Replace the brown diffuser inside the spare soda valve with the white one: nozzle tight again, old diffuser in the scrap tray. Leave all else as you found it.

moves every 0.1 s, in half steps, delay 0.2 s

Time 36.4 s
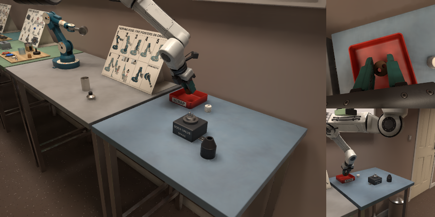C527 R533611509541584536566500425027e454503502

R500522500500498500517
R501510499
hold
R500500500
hold
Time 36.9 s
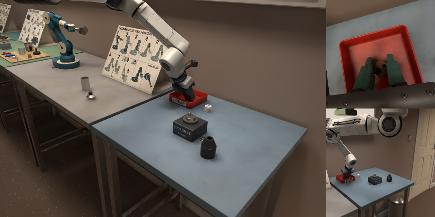C527 R533618509541584536566500425029e454507502

hold
hold
hold
R499472499501502501500
R501444496501508501504
R514428478500526503500e484446510
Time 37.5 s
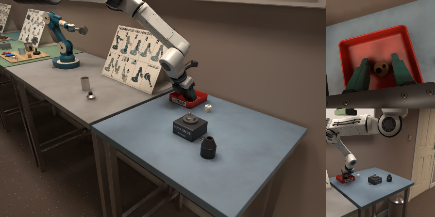C527 R533618509541584536566500425044e454506502

R528434454500544506510e496446501
R541460433499560504500e510464496
R551490417497568500515e517498495
R548510417497568494500e516522496
R544514421499566490500e526518492
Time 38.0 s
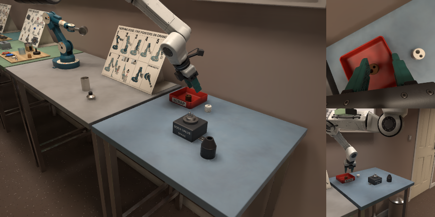C527 R539604498548585520536502407054e455496502

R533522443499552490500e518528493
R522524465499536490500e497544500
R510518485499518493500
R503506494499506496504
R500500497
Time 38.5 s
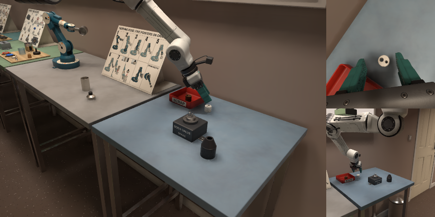C527 R548608483558582495490500400059e457503501

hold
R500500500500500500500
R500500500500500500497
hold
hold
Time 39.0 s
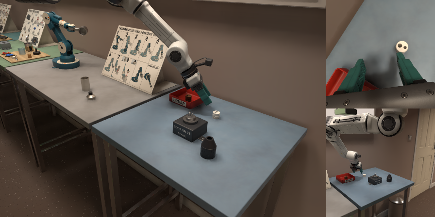C527 R549608482558581494489500401063e456504501

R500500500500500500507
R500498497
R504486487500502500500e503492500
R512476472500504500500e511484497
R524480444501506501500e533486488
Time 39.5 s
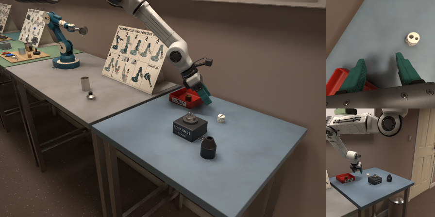C527 R549608482558581494489500401060e456504501

R535492419501508501500e550496480
R540512412500508500500
R532530421499508501494
R525542451
R519550479500502500490
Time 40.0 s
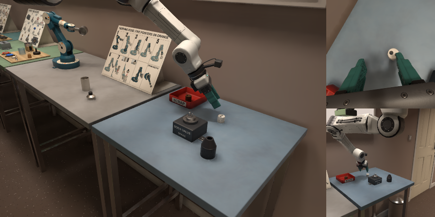C527 R556607465558581490483500402060e467506496

R516546496
R513536499
R506522500
hold
hold
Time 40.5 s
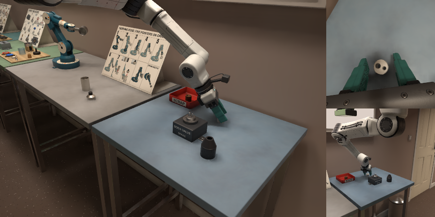C527 R561618460557581489481500402050e473514492

hold
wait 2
R500500500500498500492
R500500500500498500460
R499500499500500500460
R499498499500500500460
